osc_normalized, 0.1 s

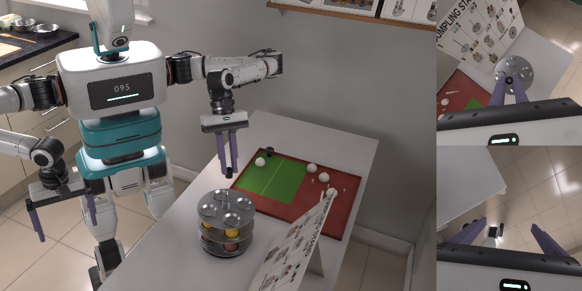R 409 -251 939, 0 0 -100, 1 -100 0, 128. L 485 210 1049, 41 -7 -91, -16 -99 0, 20. Base. Camera 1292 -236 1758, -74 37 -56, 44 90 2

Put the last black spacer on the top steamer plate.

[0.000, 0.000, 0.000, 0.000, 0.000, 0.000, -1.00, 0.039, -0.031, -0.032, 0.006, -0.002, 0.033, 0.75, 0.000, 0.000, 0.000]
